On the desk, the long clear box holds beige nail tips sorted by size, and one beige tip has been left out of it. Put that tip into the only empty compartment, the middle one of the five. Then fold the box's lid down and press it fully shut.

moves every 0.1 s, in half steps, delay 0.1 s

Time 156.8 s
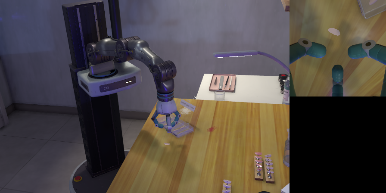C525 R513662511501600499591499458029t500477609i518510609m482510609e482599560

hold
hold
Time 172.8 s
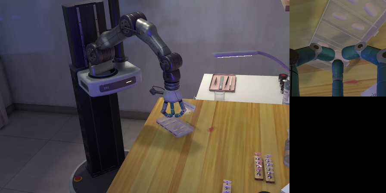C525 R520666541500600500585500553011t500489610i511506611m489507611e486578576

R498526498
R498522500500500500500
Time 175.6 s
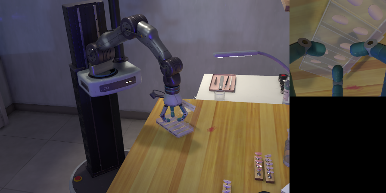C525 R520667540500600500586500552036t500475611i521512611m479512611e486578575

R525416507488552483500t500493503i508505504m492505504
R541426510488558477500t500496502i504502501m496502501
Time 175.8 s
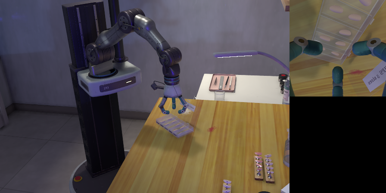C525 R521660540502600498590499543040t500473611i523513611m477513611e484573578

R560442514487556471500t500494506i512507511m488507511
R576454518488552465500t500494505i505503505m494503505
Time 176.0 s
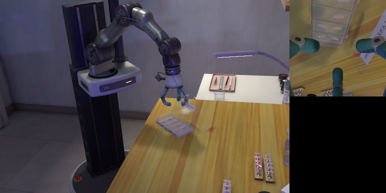C525 R526649541510599490598492518050t500468613i528516614m472516614e483568583

R587460523492548461500t500487508i513508507m487508507
R593466526496542458500t500492505i502501502m498501502
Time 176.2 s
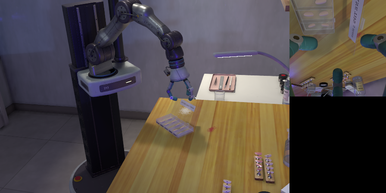C525 R534644543520597483598480499063t500465617i534520620m466520620e483565586

R590478537499524468500t500491503i510506502m490506502
R583492544500506480500t500480501i517510501m483510501
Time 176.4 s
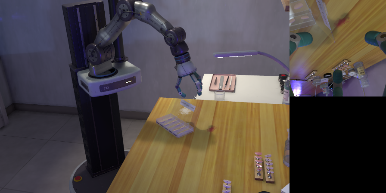C525 R545640545531592477593465484075t500457622i539522622m461523622e485564590

R560520540499496490500t500476501i520512501m480511501
R533546527500494496500t500482500
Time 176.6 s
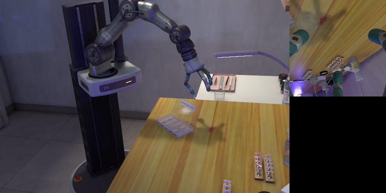C525 R552639548536590476590460481082t500454623i542524623m458524623e488566592

R496548502500500498500t500492499
R468534479500506500500
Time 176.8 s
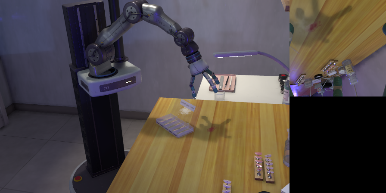C525 R558644552539589477589457483119t500433624i558534623m442534623e491568592

R450510465500510502500
R443492458502514502500
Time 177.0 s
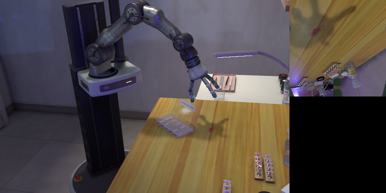C525 R555648550538589476588457481119t500432623i560534623m441534623e490569591

R439490454502516504500
R435498451502516504500
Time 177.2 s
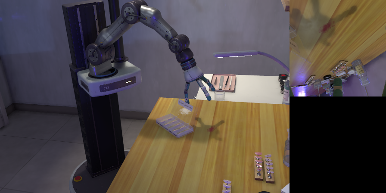C525 R550647546536590475588458477119t500431623i560534623m441534623e488567589

R434512449502516504500
R439524452504516504500
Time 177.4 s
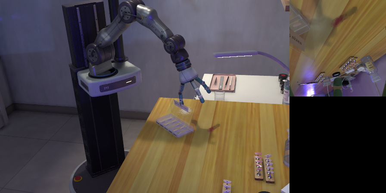C525 R543647541533590473587459471119t500431623i560534623m441534623e485566587

R447534459504514504500
R454540467504512504500
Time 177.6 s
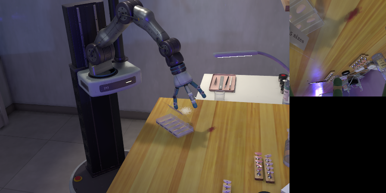C525 R538649537531591473586460467119t500431623i560534623m441534623e483567584

R465540473502508502500
R474538481502506502500
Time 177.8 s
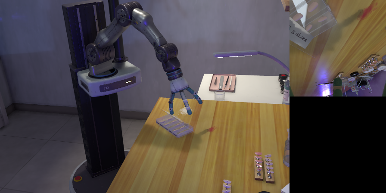C525 R532654533528592473584463461119t500431623i560534623m441534623e483568582

R483532488502504502500
R489528493
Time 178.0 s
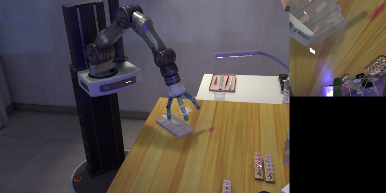C525 R530658531527592473583464459119t500431623i560534623m441534623e483571579

R492522497
R494518497
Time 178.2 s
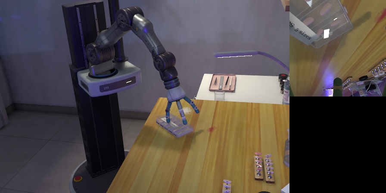C525 R529661530526593473583464458119t500431623i560534623m441534623e484572578

R496510498
R496508498500500500500
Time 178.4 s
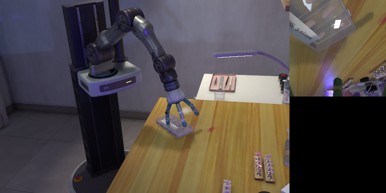C525 R529663530526593473583464458119t500431623i560534623m441534623e484573577

Rt500499500
hold
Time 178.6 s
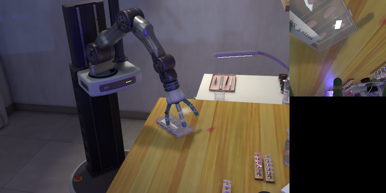C525 R528663530525593473584465457119t500433623i560534623m441534623e484573577

R500502500t500498500
R500480502
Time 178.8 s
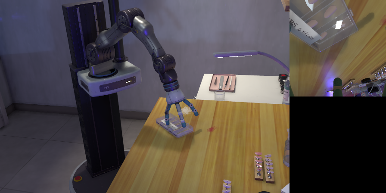C525 R528663530525593474584466457119t500432623i560534623m441534623e484573577

R496452504
R486424516496500496500
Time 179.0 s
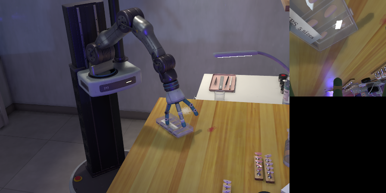C525 R528663530525593474584466457119t500432623i560534623m441534623e483573577

R475412527495500494500
R471418529495500494500t500501500
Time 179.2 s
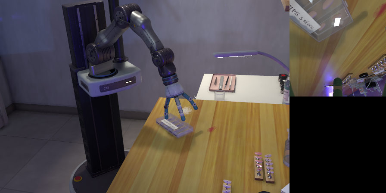C525 R527654531526593472583464458119t500431623i560534623m441534623e480567581

R474434525496500496500
R483462514
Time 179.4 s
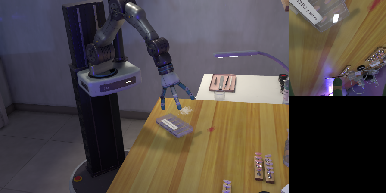C525 R524645534528591470582461458119t500431623i560534623m441534623e476561586

R492486505
R498498500500500500500
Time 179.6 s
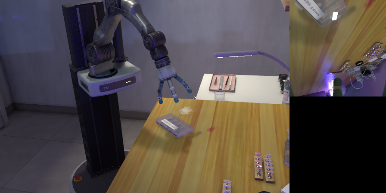C525 R522641536529591469582460459119t500432623i560534623m441534623e473558588

hold
hold
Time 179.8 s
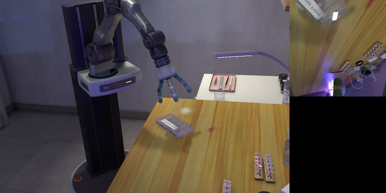C525 R523640536529591470582460459119t500432623i560534623m441534623e473557589

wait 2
R496500498
R496500496
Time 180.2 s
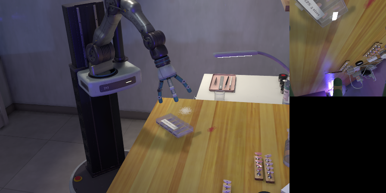C525 R523641536529591470582460459119t500432623i560534623m441534623e473557589

hold
hold
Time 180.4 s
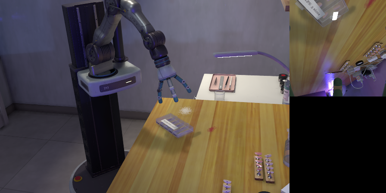C525 R522641536529591469582460459119t500432623i560534623m441534623e473558588

hold
hold
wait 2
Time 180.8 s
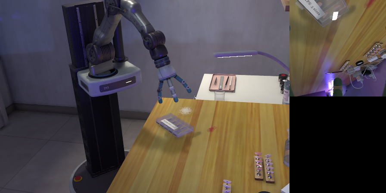C525 R522641536529591469582460459119t500432623i560534623m441534623e473558588

hold
hold
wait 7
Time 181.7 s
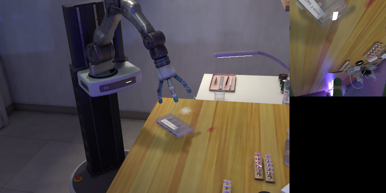C525 R522641536529591469582460459119t500432623i560534623m441534623e473558588

done
